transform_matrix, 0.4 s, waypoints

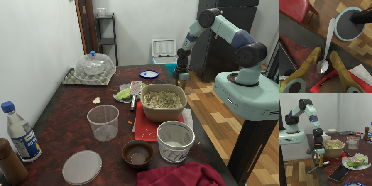R 229 -250 780, 1 0 -100, -29 96 0, 30. Camera 534 583 1281, -8 -85 -51, -100 10 -1
matrix: -0.958 -0.287 0.006 0.229 -0.287 0.958 0.003 -0.250 -0.007 0.001 -1.000 0.780; gripper: 0.030

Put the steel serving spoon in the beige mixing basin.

matrix: -0.944 -0.317 0.093 0.190 -0.320 0.947 -0.018 -0.262 -0.083 -0.047 -0.995 0.773
